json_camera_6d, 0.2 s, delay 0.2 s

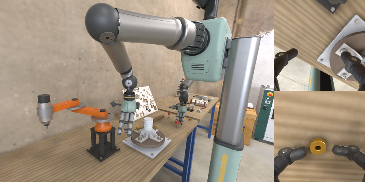R 404 272 1189, -6 99 14, -49 9 -87, 39, tips 0 -29 129, 23 102 129, 0 28 130, -23 103 129. L -44 185 691, -4 98 19, 14 -18 97, 74, tips 0 47 145, 23 -101 131, 0 -45 146, -23 -101 131. Base. Camera 496, 4 -98 -19
{"right": {"position": [0.404, 0.272, 1.189], "rotation": [0.871, 0.124, -0.476, -0.487, 0.094, -0.868], "gripper": 0.039, "thumb": [0.000, -0.029, 0.129], "index": [0.023, 0.102, 0.129], "middle": [0.000, 0.028, 0.130], "ring": [-0.023, 0.103, 0.129]}, "left": {"position": [-0.044, 0.185, 0.691], "rotation": [-0.989, -0.064, 0.132, 0.142, -0.184, 0.973], "gripper": 0.074, "thumb": [0.000, 0.047, 0.145], "index": [0.023, -0.101, 0.131], "middle": [0.000, -0.045, 0.146], "ring": [-0.023, -0.101, 0.131]}, "base": [0.000, 0.000, 0.000]}

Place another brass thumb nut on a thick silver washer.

{"right": {"position": [0.403, 0.281, 1.190], "rotation": [0.871, 0.124, -0.475, -0.487, 0.093, -0.868], "gripper": 0.039, "thumb": [0.000, -0.030, 0.128], "index": [0.023, 0.103, 0.130], "middle": [0.000, 0.027, 0.130], "ring": [-0.023, 0.103, 0.129]}, "left": {"position": [-0.044, 0.185, 0.691], "rotation": [-0.989, -0.064, 0.133, 0.142, -0.184, 0.973], "gripper": 0.075, "thumb": [0.000, 0.047, 0.145], "index": [0.023, -0.104, 0.128], "middle": [0.000, -0.044, 0.146], "ring": [-0.023, -0.103, 0.129]}, "base": [0.000, 0.000, 0.000]}
